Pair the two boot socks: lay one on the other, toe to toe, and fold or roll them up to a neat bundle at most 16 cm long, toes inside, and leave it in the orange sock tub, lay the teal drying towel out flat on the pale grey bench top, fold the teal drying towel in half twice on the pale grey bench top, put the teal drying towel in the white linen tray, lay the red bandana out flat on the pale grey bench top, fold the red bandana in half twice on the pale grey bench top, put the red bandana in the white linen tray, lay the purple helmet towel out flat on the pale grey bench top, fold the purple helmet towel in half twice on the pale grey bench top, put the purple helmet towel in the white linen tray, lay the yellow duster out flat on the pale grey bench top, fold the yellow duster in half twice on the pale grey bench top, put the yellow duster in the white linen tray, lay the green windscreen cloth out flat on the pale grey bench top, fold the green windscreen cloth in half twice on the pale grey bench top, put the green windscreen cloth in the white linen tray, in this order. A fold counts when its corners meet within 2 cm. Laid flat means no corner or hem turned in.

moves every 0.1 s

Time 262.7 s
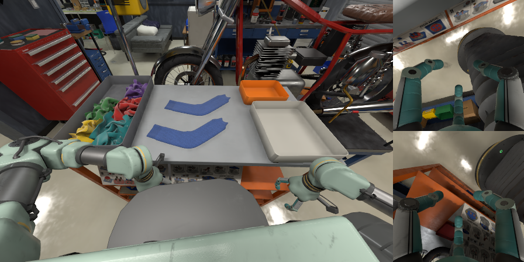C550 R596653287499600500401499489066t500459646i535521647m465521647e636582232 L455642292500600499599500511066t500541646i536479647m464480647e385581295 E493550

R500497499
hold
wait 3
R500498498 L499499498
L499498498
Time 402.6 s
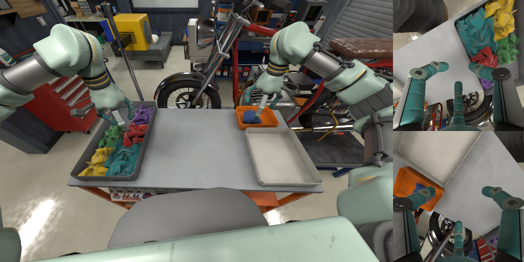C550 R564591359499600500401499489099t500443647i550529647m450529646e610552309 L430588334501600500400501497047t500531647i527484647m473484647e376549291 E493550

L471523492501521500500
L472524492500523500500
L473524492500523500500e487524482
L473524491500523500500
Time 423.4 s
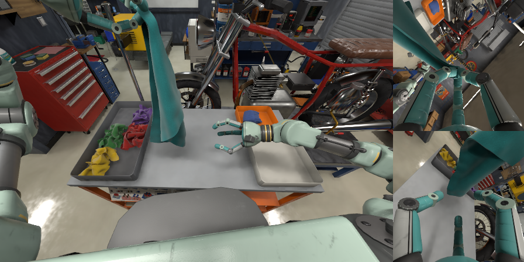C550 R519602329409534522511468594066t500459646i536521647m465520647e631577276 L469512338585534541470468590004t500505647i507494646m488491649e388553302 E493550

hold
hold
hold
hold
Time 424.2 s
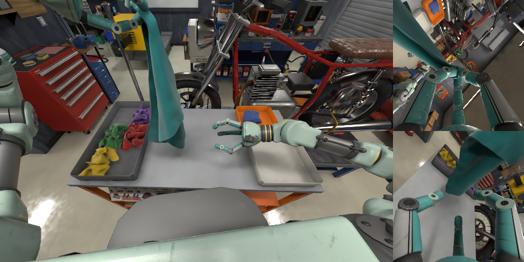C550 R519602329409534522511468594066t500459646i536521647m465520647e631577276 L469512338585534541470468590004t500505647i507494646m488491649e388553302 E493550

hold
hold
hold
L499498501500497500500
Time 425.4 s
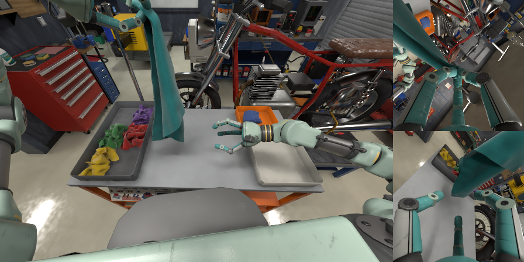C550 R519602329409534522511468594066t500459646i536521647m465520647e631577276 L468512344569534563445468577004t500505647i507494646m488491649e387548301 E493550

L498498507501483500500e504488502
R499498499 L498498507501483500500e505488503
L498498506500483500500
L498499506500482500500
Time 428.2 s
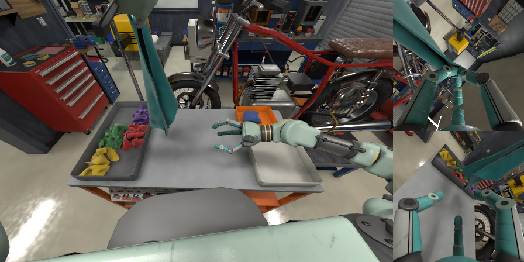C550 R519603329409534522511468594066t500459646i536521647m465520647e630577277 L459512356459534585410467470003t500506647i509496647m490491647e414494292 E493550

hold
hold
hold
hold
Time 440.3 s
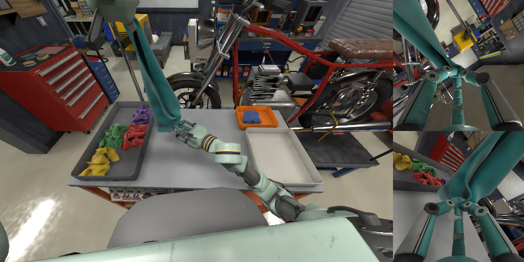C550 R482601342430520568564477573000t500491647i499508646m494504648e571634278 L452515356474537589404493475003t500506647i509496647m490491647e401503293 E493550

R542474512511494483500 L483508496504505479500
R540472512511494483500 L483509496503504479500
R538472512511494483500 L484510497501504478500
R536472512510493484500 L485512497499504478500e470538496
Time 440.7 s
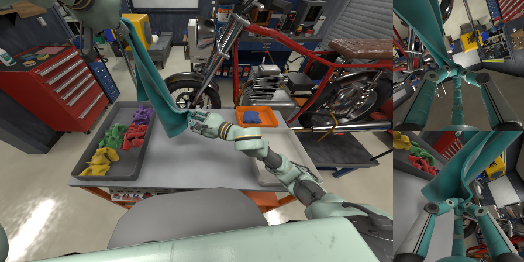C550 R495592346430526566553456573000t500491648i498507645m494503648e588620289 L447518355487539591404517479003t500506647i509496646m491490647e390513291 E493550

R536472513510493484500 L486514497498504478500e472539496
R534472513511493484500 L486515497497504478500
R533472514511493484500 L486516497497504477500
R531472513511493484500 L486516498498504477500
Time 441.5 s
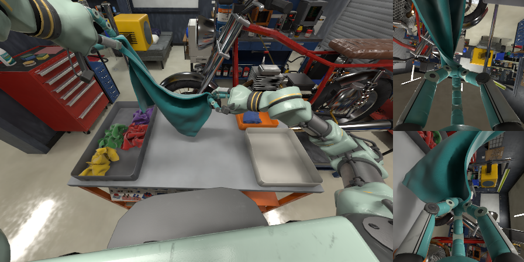C550 R515576355430536562519426565001t500491648i497507645m493503648e613588297 L440530355517544588422561485003t500506647i509497646m492490647e372537284 E493550

R521470511511491484500 L491517499493503479500
R520470510511490485500 L491517499491503479500
R519470510511490485500 L492517499489503480500
R518470511511490485500 L492518500489503480500
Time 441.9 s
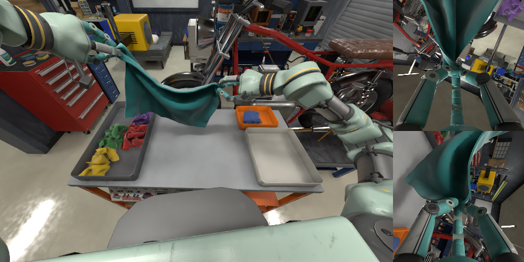C550 R521567359430541559499417556001t500491648i496507645m492503648e618576298 L437536355530547583438575480003t500506647i509497646m492489647e367545279 E493550

R517469511511489484500 L492519500488503480500
R515468511512489484500 L492519500488503480500
R514467510512489484500i473475466 L492519499488503481500
R512467509512489484500 L493519499488503481500m525521479
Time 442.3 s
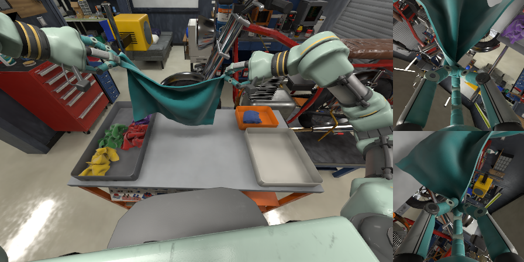C550 R526557363431546556478413543001t500491648i496507644m492502648e619567300 L435543355543550575454584470003t500506647i510497646m493489647e364551274 E493550

R510469508511490485500 L494518500489502482500
R508474506509491488500 L496514500491502485500
R505481504506494491500 L497509500494501489500
R504489502 L499505499
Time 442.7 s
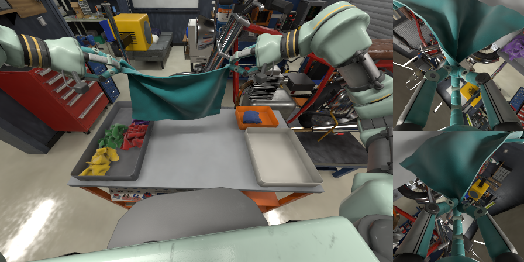C550 R529549365432550554462413532001t500491647i495507644m491502648e617560302 L434548355553549569468587463003t500506647i510497646m493489647e362556271 E493550

hold
L501499498499500499500
hold
hold
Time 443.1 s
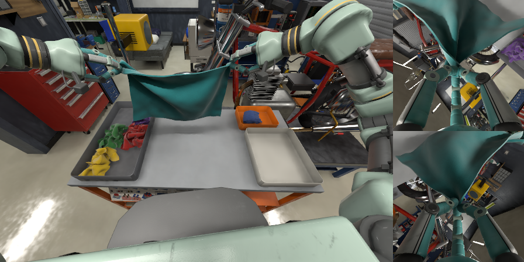C550 R529549365433550554461414532001t500491647i495507644m491502648e617559303 L434548355554549568469587462003t500506647i510497646m493489647e362557271 E493550

hold
B500500494
B500500479
B500500462
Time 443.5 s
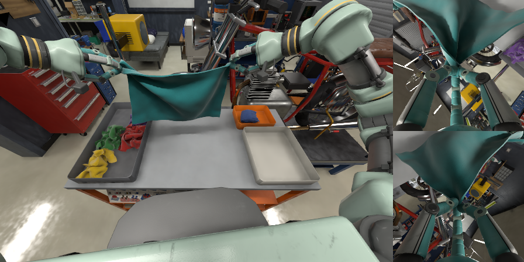C550 R529549365433550554461414532001t500491647i495507644m491502648e617559303 L434548355554549568469587461003t500506647i510497647m493489647e362557271 E493550

B500500453
B500500458
B500500474
hold
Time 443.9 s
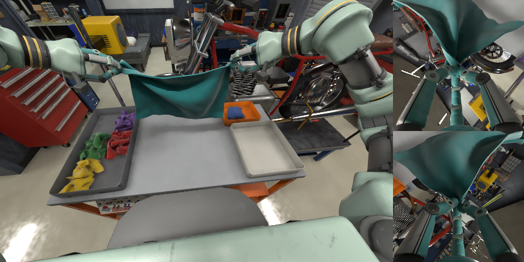C550 R529549365432550554461413532001t500491647i495507644m491502648e616559303 L434548355554550568469587461003t500506647i510497647m493489647e361557270 E493550

R497498498
hold
hold
hold
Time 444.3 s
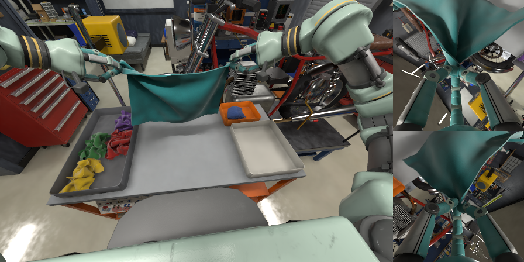C550 R529549365433550554461414532001t500491647i495507644m491502648e617559303 L434548355554549568469587461003t500506647i510497647m493489647e362557271 E493550

hold
hold
E503501
E514505
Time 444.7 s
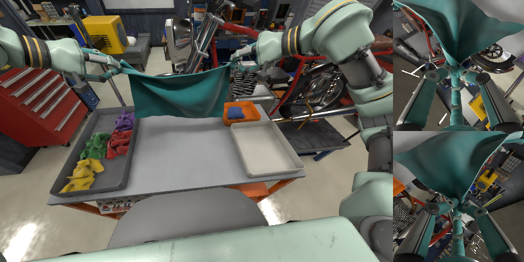C550 R530549365433550554461414532001t500491647i495507644m491502648e617559302 L434548356554550568469587462003t500506647i510497647m493489647e362557271 E494550

E526509
E529510
hold
hold
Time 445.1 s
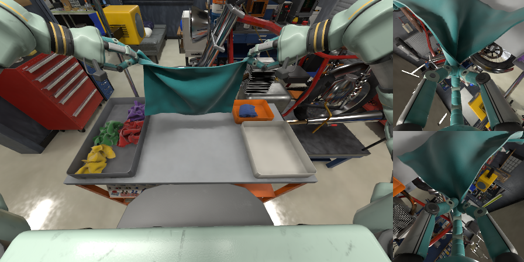C552 R542548362438550561464414536001t500491647i495507644m491502648e623559291 L446548361560550563465587465003t500506647i510497647m493489647e367556284 E499552

hold
hold
hold
hold
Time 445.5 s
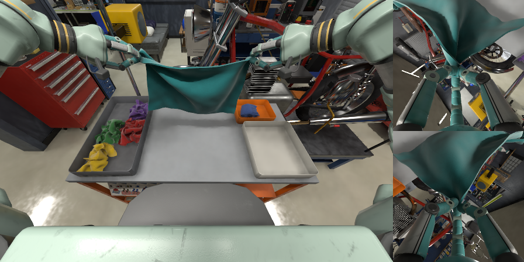C552 R544548361439550561465414536001t500491647i495507644m491502648e624559290 L448548362561550562465587465003t500506647i510497647m493489647e367556286 E500552

hold
hold
hold
hold
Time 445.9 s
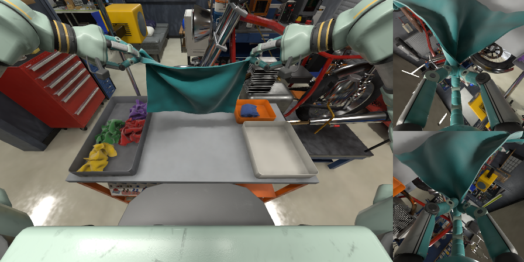C552 R544548361439550561465414536001t500491647i495507644m491502648e624559290 L448548362561550562465587465003t500506647i510497647m493489647e367556286 E500552

hold
hold
hold
hold
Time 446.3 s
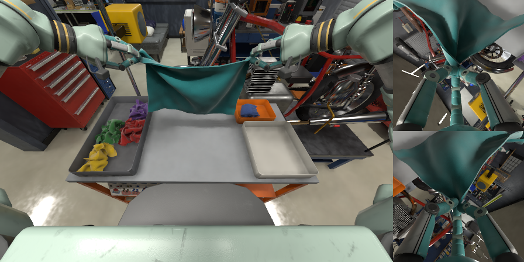C552 R544548361439550561465414536001t500491647i495507644m491502648e624559290 L448548362561550562465587465003t500506647i510497647m493489647e367556286 E500552

hold
hold
hold
hold
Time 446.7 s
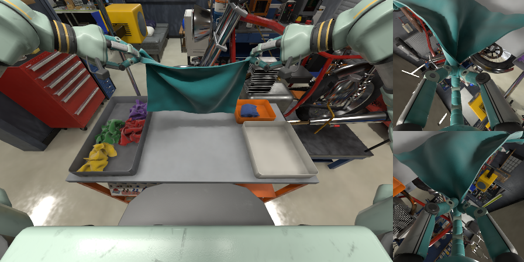C552 R544548361439550561465414536001t500491647i495507644m491502648e624559290 L448548362561550562465587465003t500506647i510497647m493489647e367556286 E500552

hold
hold
hold
hold
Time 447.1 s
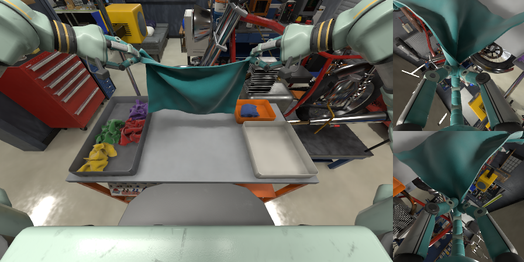C552 R544548361439550561465414536001t500491647i495507644m491502648e624559290 L448548362561550562465587465003t500506647i510497647m493489647e367556286 E500552

hold
hold
hold
hold
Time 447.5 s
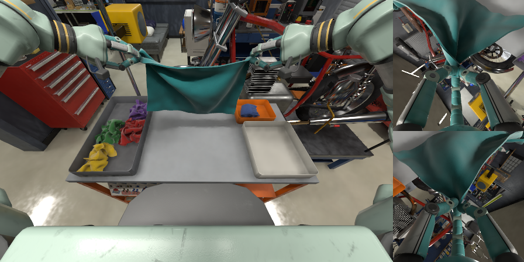C552 R544548361439550561465414536001t500491647i495507644m491502648e624559290 L448548362561550562465587465003t500506647i510497647m493489647e367556286 E500552

hold
hold
hold
hold
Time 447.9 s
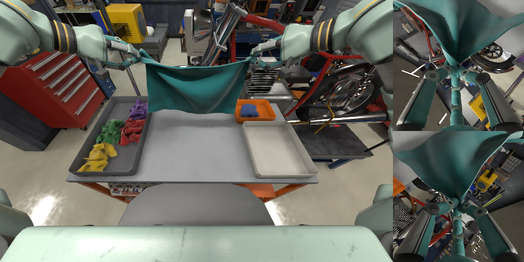C552 R544548361439550561465414536001t500491647i495507644m491502648e624559290 L448548362561550562465587465003t500506647i510497647m493489647e367556286 E500552

hold
hold
hold
hold
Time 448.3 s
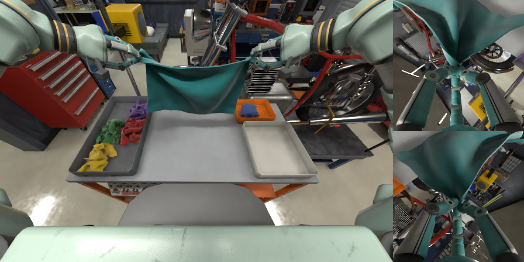C552 R544548361439550561465414536001t500491647i495507644m491502648e624559290 L448548362561550562465587465003t500506647i510497647m493489647e367556286 E500552

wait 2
R500503506 L500502506
R501507515 L500506514
R502514526 L500512526
R504519535 L499517535
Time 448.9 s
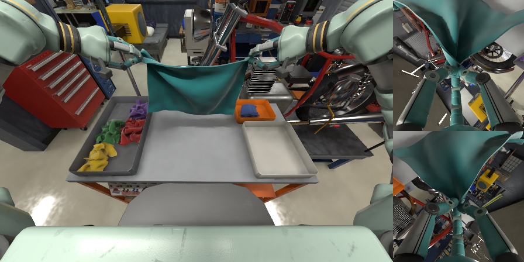C552 R544550365439550561465414536001t500491647i495507644m491502648e623560292 L448549366561549562465587465003t500506647i510497647m493489647e369557289 E500552

R504524538 L499522539
R503527538 L499526539
R501529534 L500529536
R501531532 L500531533500500500500
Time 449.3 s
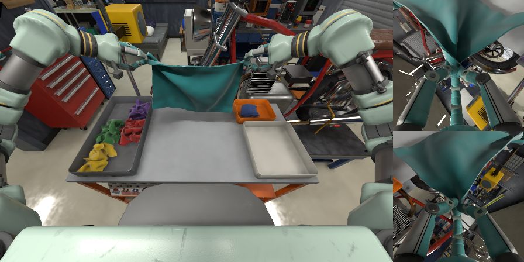C552 R545558376439550561465414536001t500491647i495507644m491502648e618566295 L448556377561550561465587465003t500506647i510498647m493489647e374562293 E500552

R500533529 L499534530
R500535527 L500537527
R499538524 L500540524
R499540522501500500500 L500542522
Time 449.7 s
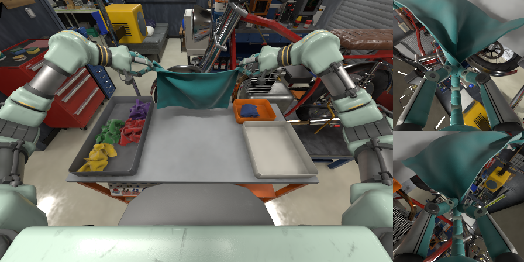C552 R545570387439550561465414536001t500491647i495507644m491502648e614573298 L448570389561550561464587465003t500506647i510498647m493489647e378569297 E500552

R499542519 L499544519
R499544515 L499544516
R500544506500501499500 L500544507500500501500
R501544496499501498500 L501542497499500502500
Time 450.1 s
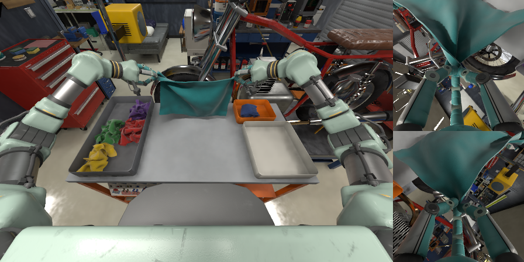C552 R545583393439550561465413536001t500491647i495507644m491502648e610581298 L448583394561550561465587465003t500506647i510498647m493489647e382577298 E500552

R501540482498501497500 L500538483498500503500
R501536471497500497500 L500534472497500504500
R501532464496500496500 L500531465496500504500
R500531462495500496500 L501530463495500505500
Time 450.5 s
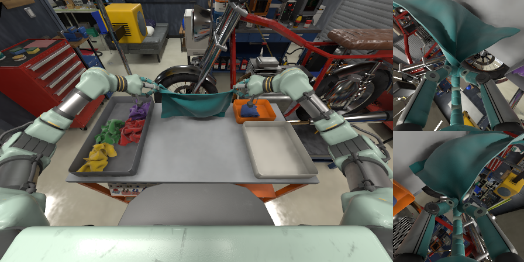C552 R545598386441554560462416538001t500491647i495507644m491502648e613586292 L448597388559554560461584463003t500506647i510498647m493489647e379582292 E500552

R500531463495500495500 L501531462494500505500
R499531464494500495500 L501532463494500505500
R499530464494500494500e508509483 L500532463494500505500
R498529462494500494500 L501531462494501506500
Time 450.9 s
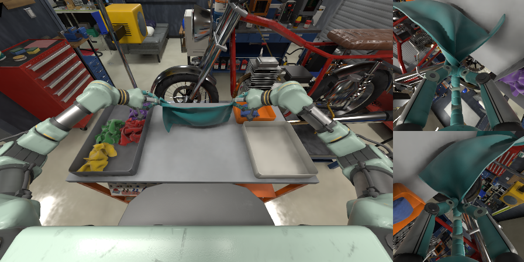C552 R545608375444561557457421543001t500491648i495507644m491502648e617589286 L448608377556561556457579457003t500506647i510498647m493489647e374584286 E500552

R499529461494500494500 L500529461494501506500
R499529461494500494500 L500529460494501506500
R499528461494499494500 L501529460494500506500
R499527462494499494500 L501529460494500506500
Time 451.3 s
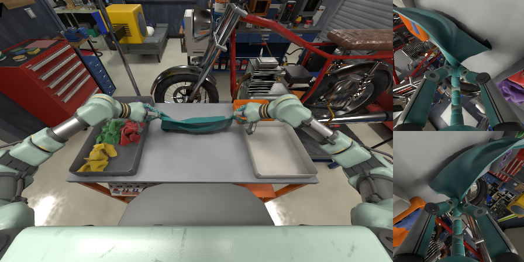C552 R545619363449568553452427548001t500491648i495507644m492502648e621591280 L448618364552568552451573453003t500506647i510498647m494489647e371585280 E500552

R499527462493500494500 L501529461493500506500
R500529462493500494500 L500528462493500507500
R500529461493500493500 L499528462493500507500
R500530461492500493500 L499528462493500507500
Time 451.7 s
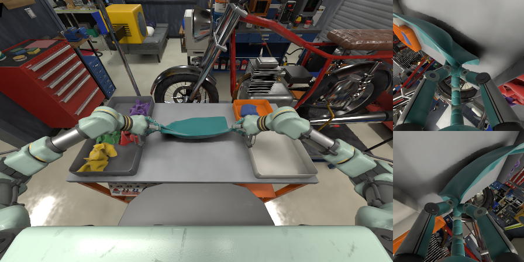C552 R545629350453575547447434553001t500491648i495507644m492501648e623592275 L448628352546575547446566447003t500506647i510498647m494489646e369587276 E500552

R500529461492500493500 L500529461493500507500
R500528461492500493500 L500528461492500507500
R500527461493499492500 L501528460492500508500
R499528461492499492500 L501527460492500508500
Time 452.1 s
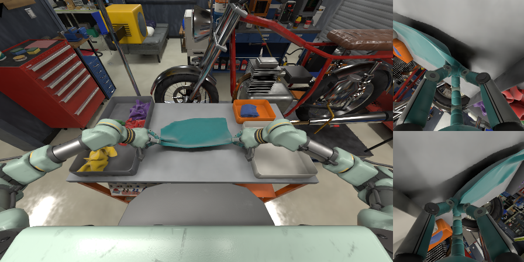C552 R545638338460582540442443559001t500491648i495506644m492501648e624594272 L447638340540582540441557442003t500506647i510498647m494489646e368588273 E500552

R499528462492500491500 L502528460492500509500
R499529461491500491500 L502527461491500509500
R499528460491500491500 L503527461490500509500
R499527459490500491500 L502525461490500510500
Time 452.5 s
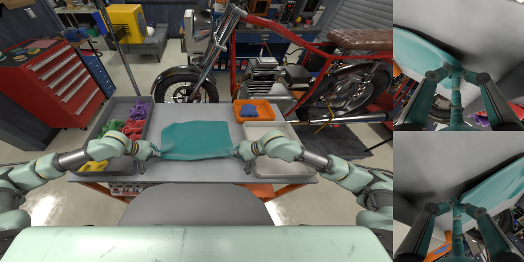C552 R545648326468589532437455563001t500491648i495506644m492501648e623597270 L448648327532589532436545437003t500506647i510498647m494489646e369591272 E500552

R498526459490500490500i474476467 L501525460490500510500
R499524461490500490500 L501523460490501510500
R499519467491500491500 L501520465491500509500
R500513474493500493500 L501514474493500507500
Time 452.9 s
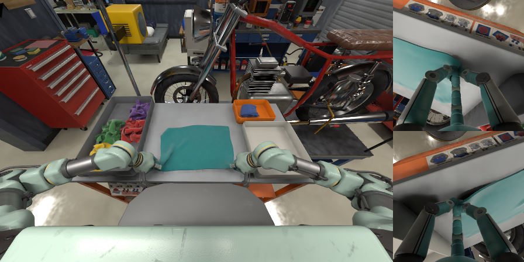C552 R545657313478595522433469568001t500490648i495506644m492501648e621600270 L448656314522595522432531433003t500506647i510498647m494489646e371595272 E500552

R500507484 L500508484
hold
R500500496499500499500
hold
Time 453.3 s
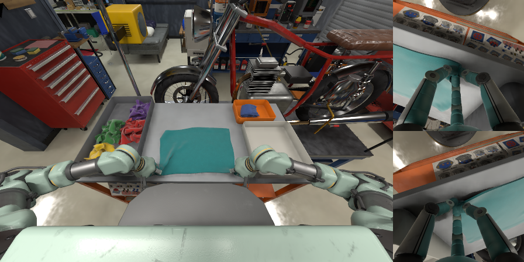C552 R545659309481596519432474569001t500490648i495506644m492501648e620601270 L447658310518597519431526432003t500506647i510498647m494489646e372596272 E500552

hold
hold
R500496501498503502500 L500496501498497499500
R500492502497507504500 L500493502497493497500
R501487505494512506500 L499488505494488494500
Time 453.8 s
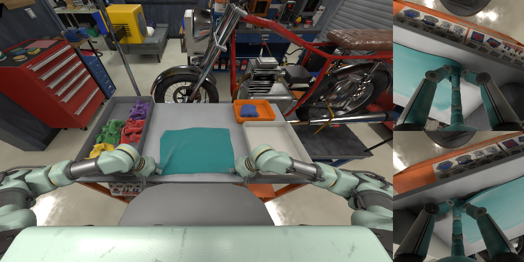C552 R545658309481597517434474571001t500490648i495506644m492501648e620601271 L447658311519597518433526430003t500506647i510498647m494489646e372596273 E500552

R501484507493516508500 L499484507493484492500
R501481509491518509500 L499480509491482491500
R501479511491519509500t500534475 L499478511491481491500
R501477512491519509500 L499477513491481491500
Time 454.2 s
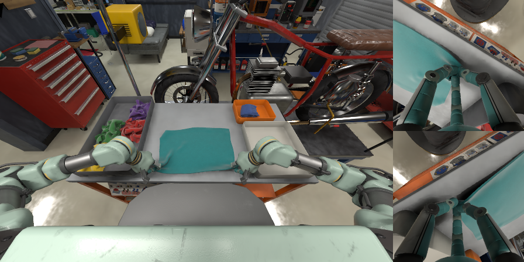C552 R545653312475596513451476584001t500490648i495506644m492501648e622597272 L447652313525596513450524417003t500506647i510498647m494489646e370592274 E500552

R501476513491519509500e504490505 L499477514491481490500
R501475514491519510500 L499475515491481490500
R501474515491519510500 L499474515491481490500
R501473517491520510500 L499473515491480491500
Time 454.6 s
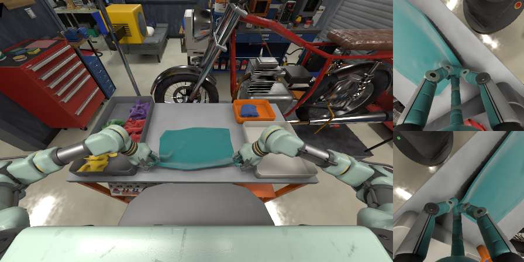C552 R545645316467594510473481594001t500490648i495506644m492501647e623593273 L447645318533594509471519406003t500506647i510498647m495489646e369587275 E500552

R501473518491519509500 L499473515491481491500
R500472518491518509500 L499472516491482491500
R500469519492516509500 L499470518492484490500
R501466520493511510500 L499468520493489490500
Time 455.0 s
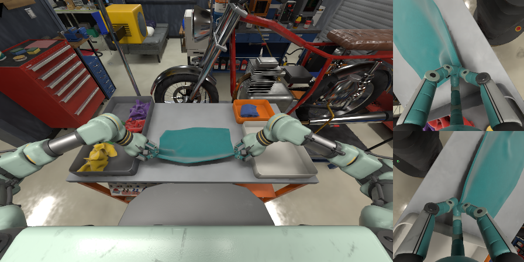C552 R545637322460591508492488599001t500490648i495506644m492501647e624589276 L447637323539592508491512401003t500506647i511499647m495489646e367583276 E500552

R503464522495506509500 L498464522495494491500
R503463524497502509500 L498462525496498491500
R503462525497500508500 L498462525497500492500e505491514
R501463526498500508500 L499463526498500492500
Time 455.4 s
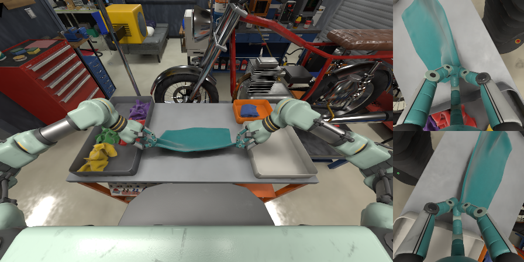C552 R545626329452587506501493600000t500490648i495506644m493501647e625584279 L447626330548588505499506400004t500506647i511499647m496488646e367579279 E500552

R500462526498500508500 L500462526498500493500
R499462526498500507500 L501462526498500493500
R499461526498500507500 L501461526498501493500
R500462526498499507500 L501462526498501493500
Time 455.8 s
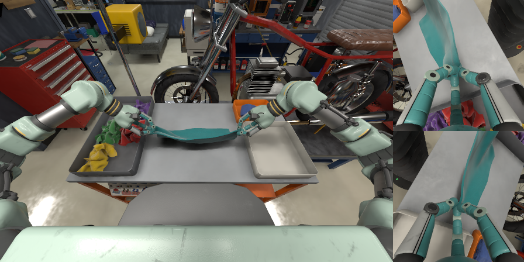C552 R545613339444583504501496600000t500490648i496506644m493501647e623579285 L447613340556583503499504400004t500506647i511499647m496488646e370575284 E500552

R501462526498500507500e487490522 L500462527498500493500
R501463527498500507500 L499462528498500493500
R500463527498500507500 L499461528498500493500
R500463528498500506500 L500461528498500494500
